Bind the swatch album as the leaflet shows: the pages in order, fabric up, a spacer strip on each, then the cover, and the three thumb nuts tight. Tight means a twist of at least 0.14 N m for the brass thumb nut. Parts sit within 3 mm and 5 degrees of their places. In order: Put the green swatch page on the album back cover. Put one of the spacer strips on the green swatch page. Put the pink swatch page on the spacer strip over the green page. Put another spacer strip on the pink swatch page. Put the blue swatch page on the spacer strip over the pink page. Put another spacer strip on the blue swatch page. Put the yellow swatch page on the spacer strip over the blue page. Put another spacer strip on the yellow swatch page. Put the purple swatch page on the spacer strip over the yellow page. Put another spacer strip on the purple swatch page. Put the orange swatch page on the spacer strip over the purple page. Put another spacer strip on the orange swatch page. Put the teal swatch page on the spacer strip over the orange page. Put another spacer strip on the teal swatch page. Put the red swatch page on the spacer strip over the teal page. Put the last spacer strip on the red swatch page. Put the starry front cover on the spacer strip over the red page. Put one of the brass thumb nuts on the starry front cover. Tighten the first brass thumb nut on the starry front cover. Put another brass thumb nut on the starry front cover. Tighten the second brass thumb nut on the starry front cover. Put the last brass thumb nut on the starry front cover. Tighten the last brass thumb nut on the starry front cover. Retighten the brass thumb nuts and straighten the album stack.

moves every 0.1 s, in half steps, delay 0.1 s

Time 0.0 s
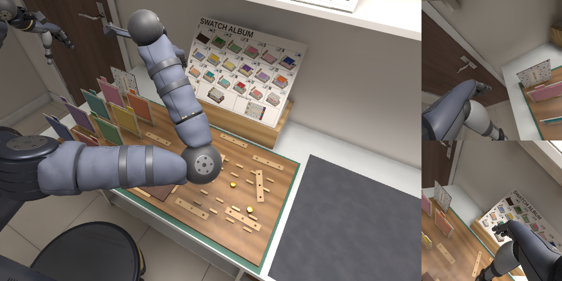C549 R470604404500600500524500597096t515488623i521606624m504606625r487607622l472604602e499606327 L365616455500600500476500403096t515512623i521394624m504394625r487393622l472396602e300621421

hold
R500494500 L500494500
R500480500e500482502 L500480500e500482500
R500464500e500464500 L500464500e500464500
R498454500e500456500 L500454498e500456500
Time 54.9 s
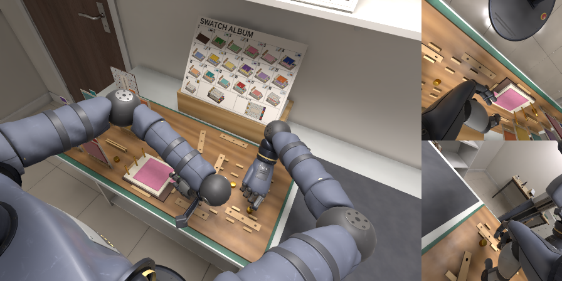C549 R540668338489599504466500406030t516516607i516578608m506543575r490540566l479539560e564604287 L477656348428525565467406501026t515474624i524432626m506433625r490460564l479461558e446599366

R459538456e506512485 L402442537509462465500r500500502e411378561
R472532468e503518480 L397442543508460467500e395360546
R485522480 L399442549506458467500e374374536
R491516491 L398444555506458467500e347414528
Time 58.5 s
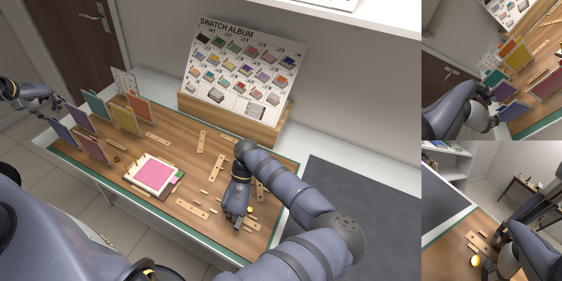C549 R530678327511599496466500406030t516516607i516578608m506543575r490540566l479539560e562609288 L373634394487599511452503412026t515474624i524432626m506433625r490460566l478461560e316602309

R498524502
R500518500t500504500i500495500
R500510500i500495500
R500506500i500495500
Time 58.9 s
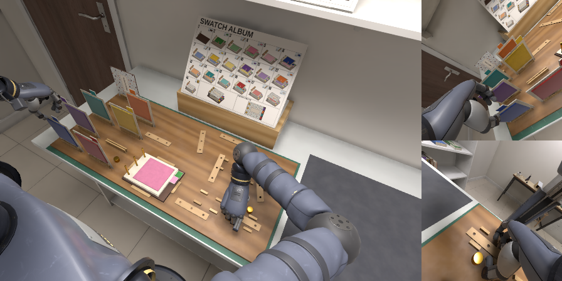C549 R530682328511599495465500406022t517521607i517573608m506543575r490540566l479539560e561611288 L373634394487599511452503412026t515474624i524432626m506433625r490460566l478461560e316602309

Ri501495500
Rt500503500i501495500
Rt500504500i500495500
Rt500505500i500495500
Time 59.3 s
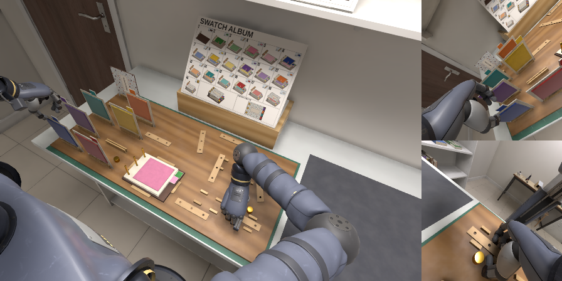C549 R530683328511599496465500406017t517522607i518566608m506543575r490540566l479539560e561611288 L373634394487599511452503412026t515474624i524432626m506433625r490460566l478461560e316602309

Rt500505500i500495500
Rt500505500i501495500
Rt500505500i501495500
Rt500505500i500500499
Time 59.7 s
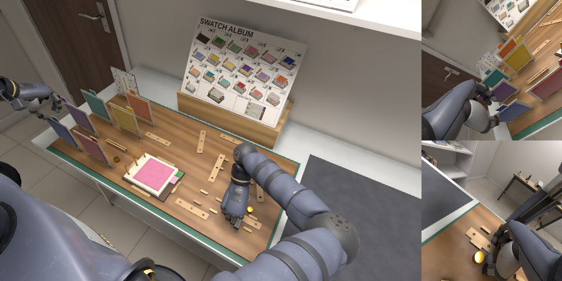C549 R530683328511599496465500406011t517526607i518561608m507543575r490540566l479539560e561611288 L373634394487599511452503412026t515474624i524432626m506433625r490460566l478461560e316602309

Rt500502499i500498499
Rt500504498i501495498m500500498r500500499l500501498
R498500498i501494498m500500497r500500497l500500497
R501496496m500500497
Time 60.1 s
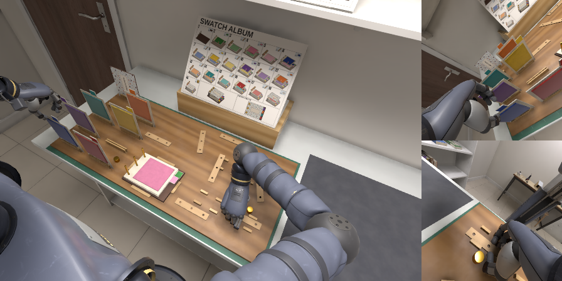C549 R530683328511599496465500406009t518528607i518561608m507543574r490540566l479539560e561611288 L373634394487599511452503412026t515474624i524432626m506433625r490460566l478461560e316602309

R501490496500502500500t500504498i501493497m500500497r500500497l501500497
R498480500500506500500t499504497i501493496m500500497r500500497
R487466508500516498500t499502498i501494497m500500497l501501497
R469454520498530498500t499501498i501495498m500500497r500501497
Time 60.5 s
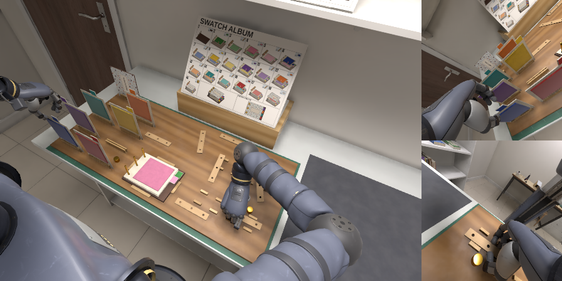C549 R530681327511599495463500407009t518529608i518561609m507543570r490540562l479539556e562610288 L373634394487599511452503412026t515474624i524432626m506433625r490460566l478461560e316602309

R445444533496542497500m500500497l500501498e491486525
R425436545497548496500m500501498r499501499e483484538
R414438553497548496500r499501499e474488545
R408448554494548497500t500503498i501495497m500501499l500501500e470492544
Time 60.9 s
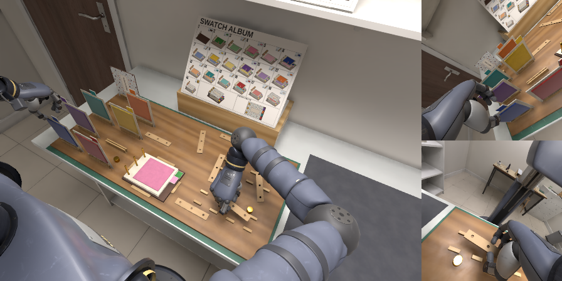C549 R519669334512599490438500421009t517528607i518561609m507544566r490541559l479540553e560607293 L373634394487599511452503412026t515474624i524432626m506433625r490460566l478461560e316603309

R406460554496550497500i501494497m500500498r500501499l500501499e466496546
R402470553498552498500t500504498m500500498r500501498e467502538
R400480555498552500500t500505497i501492496m500500498l500501498e465504536
R400486555500552502500r500501498e463506535
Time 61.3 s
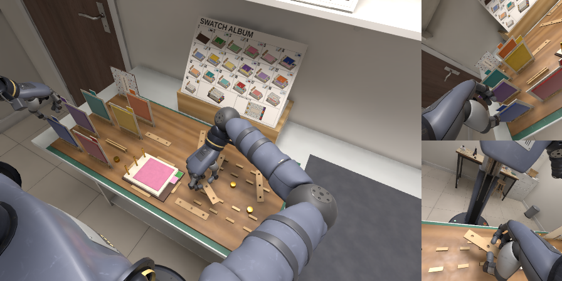C549 R498659345510598483414500449009t518528607i518561609m507544564r490542558l478541553e552606302 L373634394487599511452503412026t515474624i524432626m506433625r490460566l478461560e316603309

R400492557500552500500t500505496e462508531
R400500557502552500500e459508533
R400506555504552501500
R400508553504552501500m500501499
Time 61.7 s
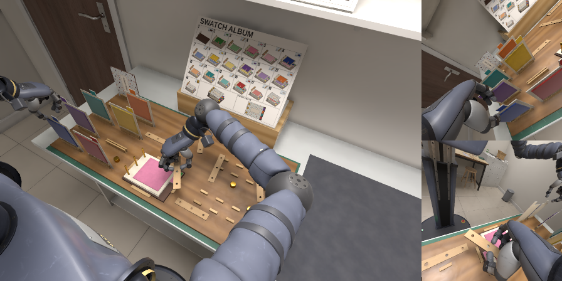C549 R476657357503598480401500486009t518529607i518561609m507545563r490543556l478542551e543607310 L373634394487599511452503412026t515474624i524432626m506433625r490460566l478461560e316603309

R400510553504552501500
R400512551504552499500e454498530
R407512546506548499500
R420510542506540499500
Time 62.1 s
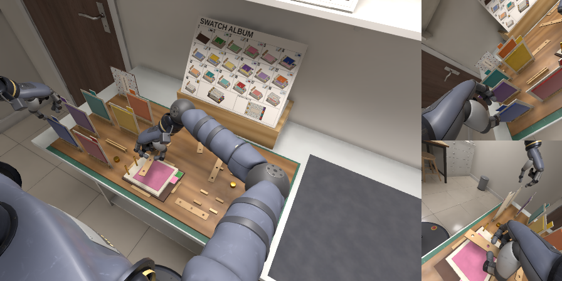C549 R454659368496598481403500524009t518529607i518561609m507545563r490543556l478542551e533608316 L373634394487599511452503412026t515474624i524432626m506433625r490460566l478461560e316603309

R443508531504530499500
R469506518504520499500
R489508509502512500500
R498508502502504500500t499502497i501493496
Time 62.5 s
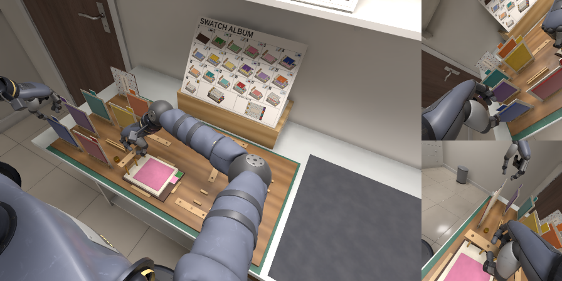C549 R440661375493599485411501546009t518529607i518561609m507545562r490543556l478542551e525608321 L373634394487599511452503412026t515474624i524432626m506433625r490460566l478461560e316603309

R502510498t499500498i501495497m500499501
R502508498m500499502r500500501l501499501
R500506500r500499502
R500504500t499502499m500500502l500499502
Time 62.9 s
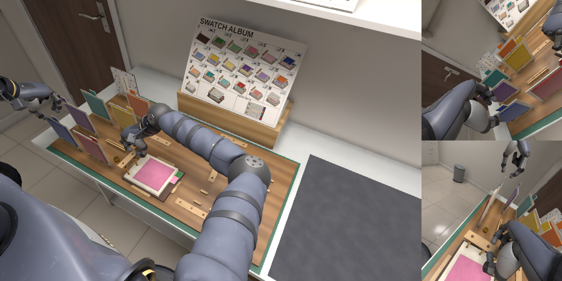C549 R440662375492599485412500548010t517528607i518561608m507545564r490543557l479541552e525609320 L373634394487599511452503412026t515474624i524432626m506433625r490460566l478461560e316603309

hold
R500502498
hold
R500500500
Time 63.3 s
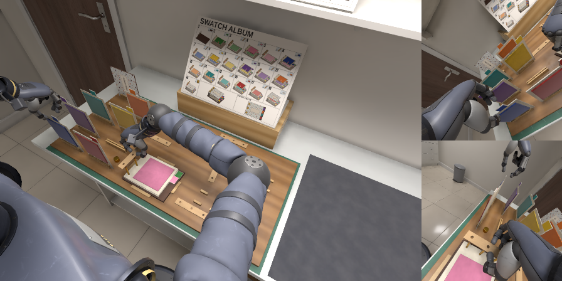C549 R440663375492599486412500548010t517528607i518561608m507545565r490542558l478541553e525609320 L373634394487599511452503412026t515474624i524432626m506433625r490460566l478461560e316603309

hold
R500500502496498501500 L500508500
R500504502492494503500 L500522500502502500500
R500506502490492503500 L498540500e502510486
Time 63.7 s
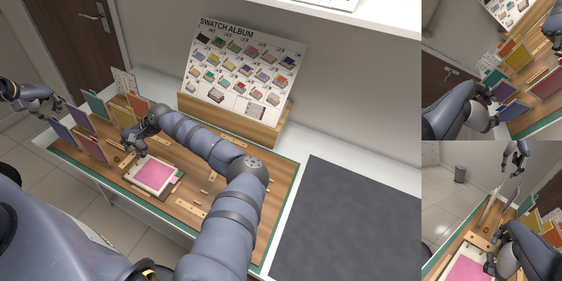C549 R440663376492598483412501547010t517528607i518561608m507545565r490542558l478541553e525609320 L373635394487599511452504412026t515474624i524432626m506433625r490460566l478461560e316603309

R502504502488492502500 L498556498e500508484
R500506502490494503500 L498554498e502508488
R500508502 L498538500
R500508500 L500520500
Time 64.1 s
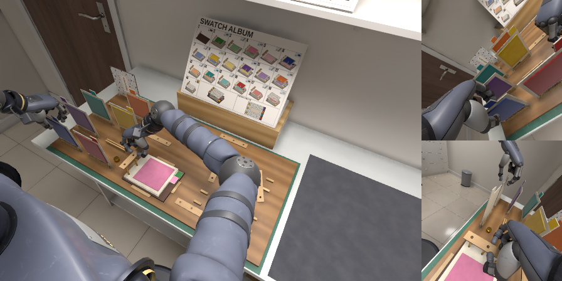C549 R440665376491596475409502542010t517528607i518561608m507545565r490542558l478541553e520611321 L373646394487598512452504412026t515474624i524432626m506433625r490460566l478461560e316604306

R500506500
R500506500
R500504500
R500506500
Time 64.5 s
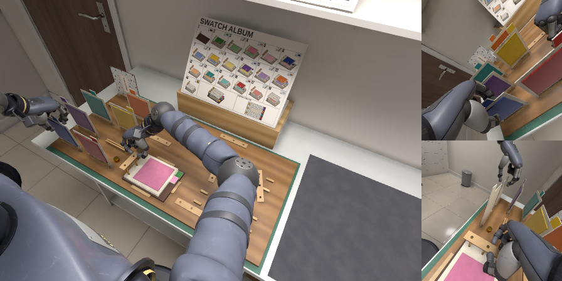C549 R440666376491596475409502542010t517528607i518561608m507545565r490542558l478541553e520612321 L373648394487598512452504413026t515474624i524432626m506433625r490460566l478461560e316604306

R500508500
R500508500
R500508500
hold
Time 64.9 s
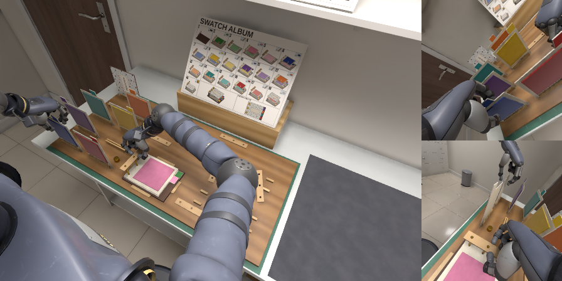C549 R440668376491597475409502542010t517528607i518561608m507545565r490542558l478541553e519613321 L373648394487598512452504413026t515474624i524432626m506433625r490460566l478461560e316604306

R500502500
hold
hold
R500508500t500503497l501500500 Lt500496500i500506500m500505500
R500516498t500504497i501495498
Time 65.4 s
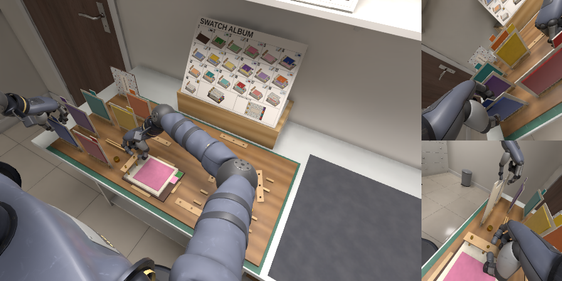C549 R440668376491597475409502542010t517528607i518561608m507545565r490542558l478541553e519613321 L373648394487598512452504413026t515474624i524432626m506433625r490460566l478461560e316604306

R500518498m500500499r500501499l500500499e500502498 Lt500496500i500506500m500505500
R500516498i501494498m500500498l500501498 Lt500496500i500506499m500505500
Rt500504497i501492497r500501498 Li500506499m500505500
Rt500502498i501493497 Lt500496500i500506500m500505500
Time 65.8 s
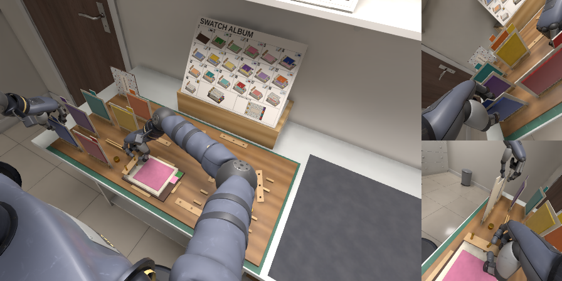C549 R440671376491597476409502542009t517529607i518562609m507545564r490542557l478541552e519614321 L373648394487598512452504413015t515469624i524440626m506439625r490460566l478461560e316604306

Rt500504498i502492497 Lt500496500i500502500m500505500
Rt500505497i502491496 Lt500496500i500499500m500505500
Ri502490495 Lt500496500m500499500
Rt500507496i502489495m500500499 Lt500496500m500499499
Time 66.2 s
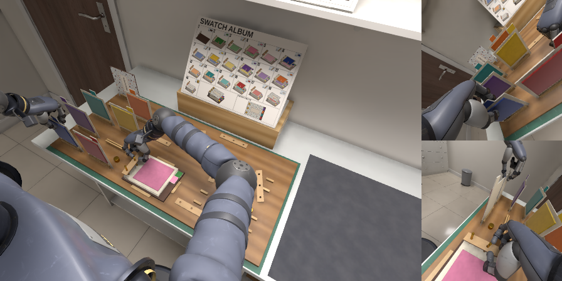C549 R440671376491597476409502542009t518529607i518561609m507545563r490543556l478542551e519614321 L373648394487598512452504413006t515464624i524443626m506444626r490460566l478461560e316604306

R500500500t500508495i502489494 Lt500496500
Lt500496500
Lt500499500i499502500m500501500
Ri501489495 L500500500t500497499i499503499m500503499r500500498l501499498
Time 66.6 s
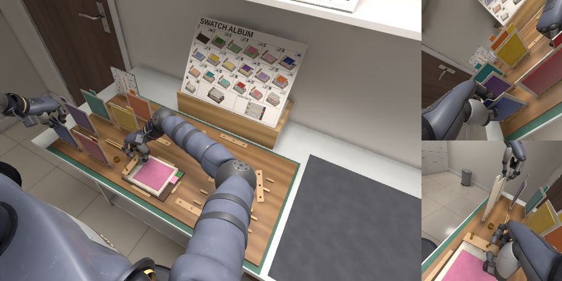C549 R440671376491597475409502542009t518529607i519561609m507545563r490543556l478542551e519614321 L373648394487598512452504413004t515461625i524441626m507442625r490460566l478461560e316604306

Lr500500497l501500497
R500500500 Lt500495498i500503499m500504498r500500497l501500497
Lm499504499r500500497l500500498
Lr500499498l500499498
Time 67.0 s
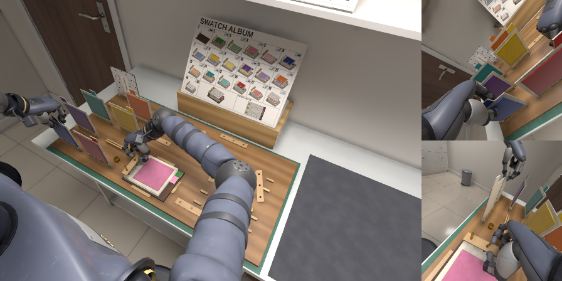C549 R440671376491597475409502542009t518529607i519561609m507545563r490543556l478542551e519614321 L373648394487598512452504413003t515460624i524443625m507443625r490460563l479461557e316604306

Lt500496499r500499498
Rt500505497i501492497 Lt500492498i499505499m500505498
Rt500501499i500498499 Lt501485494i498508497m500508496r500499499l500500499
Rt500499500i500501500 Lt502481493i498509497m500510496r500499498l500499498
Rt500497500i500503500 Lr500499497
